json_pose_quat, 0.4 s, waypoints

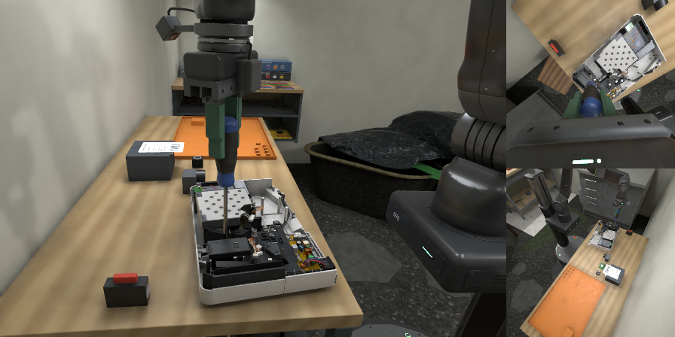R 577 122 235, -1 -1 -100, -45 -89 1, 33. Camera 566 523 379, -7 -91 -41, -100 6 5
{"arm": {"position": [0.577, 0.122, 0.235], "rotation": [0.006, 0.973, -0.233, -0.005], "gripper": 0.033}}

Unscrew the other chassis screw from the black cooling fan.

{"arm": {"position": [0.577, 0.123, 0.235], "rotation": [0.005, 0.782, -0.623, -0.003], "gripper": 0.000}}
